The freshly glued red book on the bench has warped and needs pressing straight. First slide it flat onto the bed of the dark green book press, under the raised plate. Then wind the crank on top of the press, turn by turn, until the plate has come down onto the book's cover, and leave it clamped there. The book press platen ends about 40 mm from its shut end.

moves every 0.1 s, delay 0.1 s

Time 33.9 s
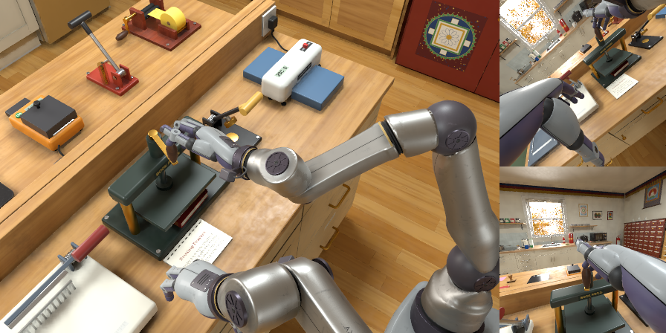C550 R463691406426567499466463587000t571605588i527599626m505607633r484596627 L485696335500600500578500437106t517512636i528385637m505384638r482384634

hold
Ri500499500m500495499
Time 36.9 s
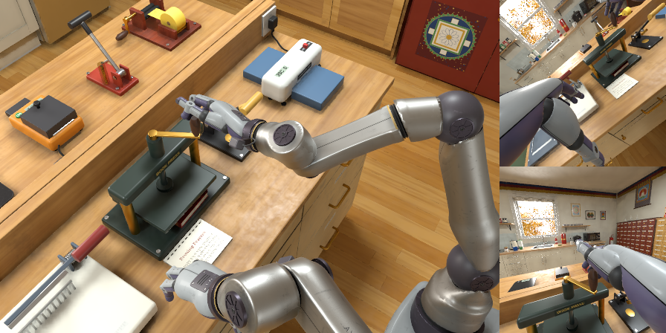C550 R469691424426568502471465589000t571605588i527598626m506603633r484597627 L485696335500600500578500437106t517512636i528385637m505384638r482384634

R475501451502495501500r500500501
R466502458503494503500m500495499
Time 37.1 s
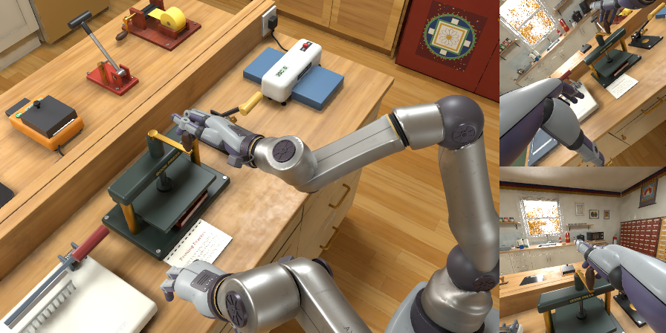C550 R467691413427568500468465588000t571605588i527598626m506607634r484596627 L485696335500600500578500437106t517512636i528385637m505384638r482384634

R457502467505494505500m500491499r500501500
R451503477506494506500m500487499
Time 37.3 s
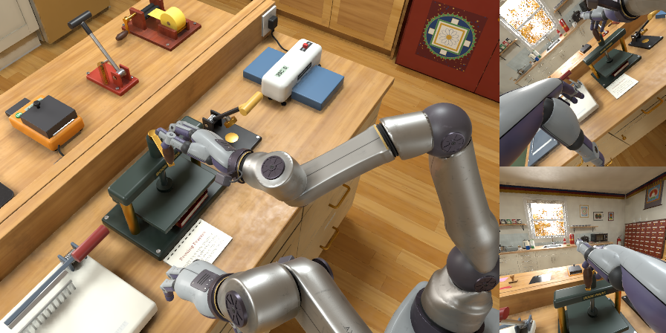C550 R460691404425567499465462586000t571605588i527598626m506612633r484596628 L485696335500600500578500437106t517512636i528385637m505384638r482384634

R447504493506494507500m500492500
R448503508505495508500m500498500
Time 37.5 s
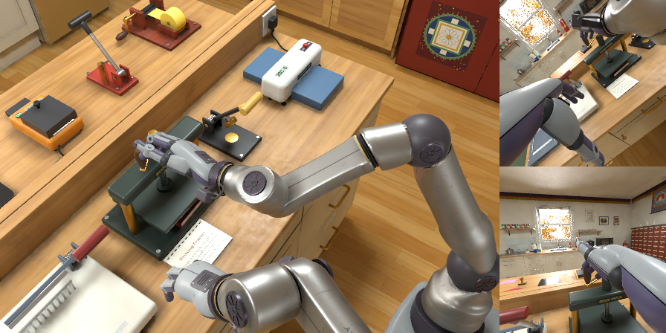C550 R449692399423564499463457582000t571605588i527598626m506601633r484596627 L485696335500600500578500437106t517512636i528385637m505384638r482384634

R450504520505496508500m500501500
R456503531505498508500m500503500
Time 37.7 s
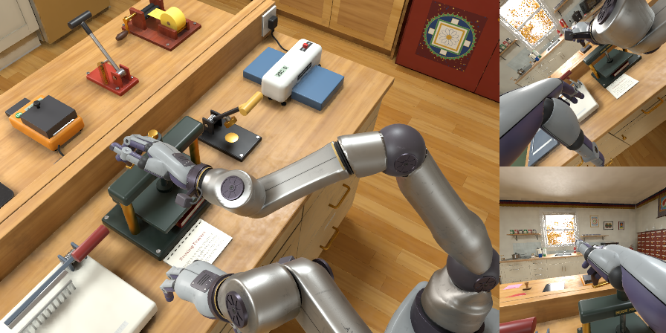C550 R437693400420560498462452579000t571605588i527598626m505598633r484596627 L485696335500600500578500437106t517512636i528385637m505384638r482384634

R463503541504499507500m500504501
R474502547503501506500
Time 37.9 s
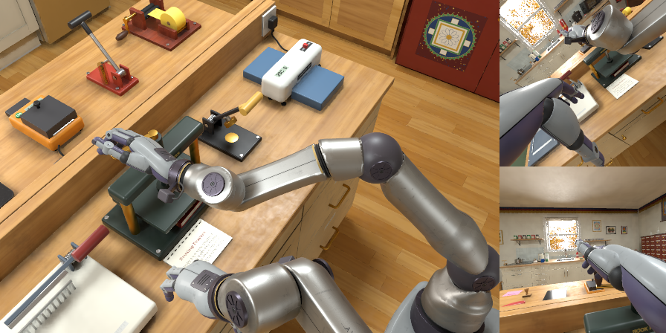C550 R428693406417556499463447576000t571605588i527598626m505599632r484596627 L485696335500600500578500437106t517512636i528385637m505384638r482384634

R484502553502502505500
R495501555501503504500m500501500
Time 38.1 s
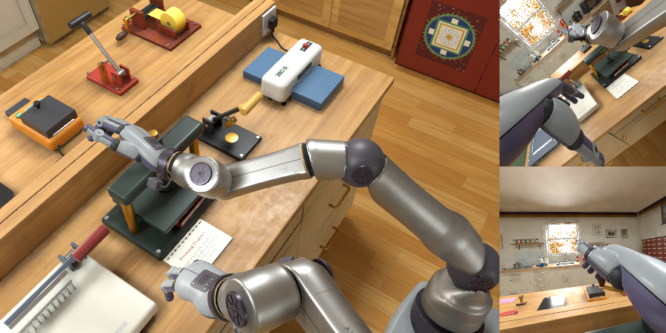C550 R421694415415553500466444575000t571605588i527598626m505602633r484596627 L485696335500600500578500437106t517512636i528385637m506384638r482384634

R506500555500504502500
R517499549499505499500r500501500
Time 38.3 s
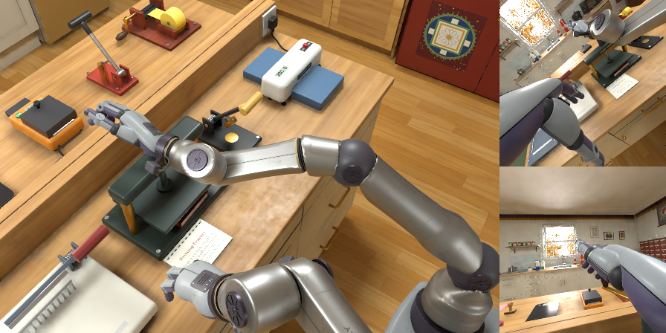C550 R420694428414550503469442576000t571605588i527598626m505602633r484596627 L485696335500600500578500437106t517512636i528385637m505384638r482384634

R529498545498506497500
R538499536497506495500
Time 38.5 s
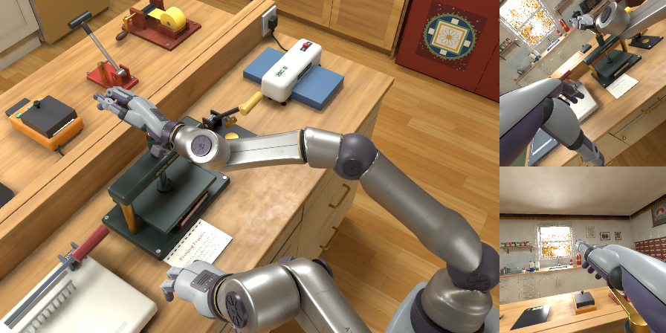C550 R423693439414551506471443577000t571605588i527598626m506603633r484595627 L485696335500600500578500437106t517512636i528385637m505384638r482384634

R546499527495506494500
R551497513494506494500r500501500
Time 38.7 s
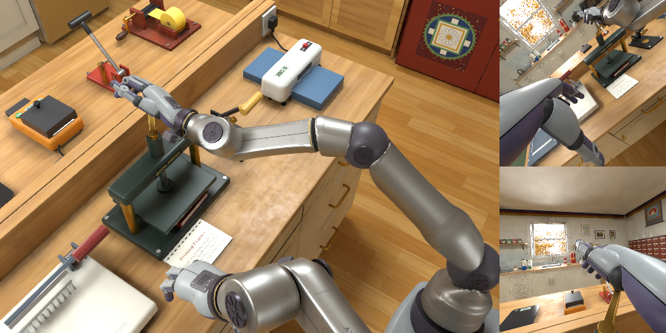C550 R432693447416554509473445579000t571605588i527598626m506603633r484596627 L485696335500600500578500437106t517512636i528385637m506384638r482384634

R552497500493505493500
R550497486493503493500
